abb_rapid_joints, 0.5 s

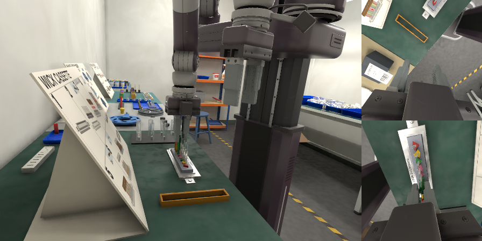R joints -41 50 46 102 0 -17 -28, 233 -38 77, 0 0 -100, 93 -36 0, 13. L joints 1 1 59 117 -1 3 -85, 267 192 232, 0 0 -100, -100 -8 0, 50. Torso joints 893. Base. Camera 607 459 284, -58 -78 -24, -81 58 6
T_ROB_R: MoveAbsJ [-41.2,49.8,45.5,101.9,0.3,-17.0,-27.7], vmax, fine, tool0;
T_ROB_R: g_MoveTo 13.3;
T_ROB_L: MoveAbsJ [0.7,0.9,59.1,117.1,-1.4,2.8,-84.5], vmax, fine, tool0;
T_ROB_L: g_MoveTo 50.2;
Set_torso [893.0];
Set_base [0.0,0.0,0.0];

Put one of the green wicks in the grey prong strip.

T_ROB_R: MoveAbsJ [-40.9,51.5,45.7,100.3,0.1,-17.4,-27.8], vmax, fine, tool0;
T_ROB_R: g_MoveTo 10.0;
T_ROB_L: MoveAbsJ [0.7,0.9,59.1,117.1,-1.4,2.8,-84.6], vmax, fine, tool0;
